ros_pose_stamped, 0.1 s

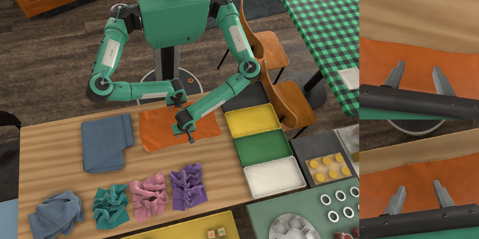R 423 -65 49, 0 0 -100, 2 100 0, 56. L 598 -69 57, -1 0 -100, -2 -100 0, 56. Base. Camera 1034 -239 1293, -39 13 -91, 25 97 3
right_pose: {position: {x: 0.4234, y: -0.0647, z: 0.0494}, orientation: {x: -0.009, y: -1.000, z: 0.000, w: 0.001}}
right_gripper: {position: 0.0559}
left_pose: {position: {x: 0.5975, y: -0.0685, z: 0.0573}, orientation: {x: -1.000, y: 0.010, z: 0.003, w: 0.002}}
left_gripper: {position: 0.0562}
base: {forward: 0.0000, left: 0.0000, turn_left: 0.000}

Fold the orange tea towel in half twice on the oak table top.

right_pose: {position: {x: 0.4195, y: -0.0635, z: 0.0316}, orientation: {x: -0.010, y: -1.000, z: 0.000, w: 0.000}}
left_pose: {position: {x: 0.5967, y: -0.0678, z: 0.0322}, orientation: {x: -1.000, y: 0.009, z: 0.001, w: 0.001}}
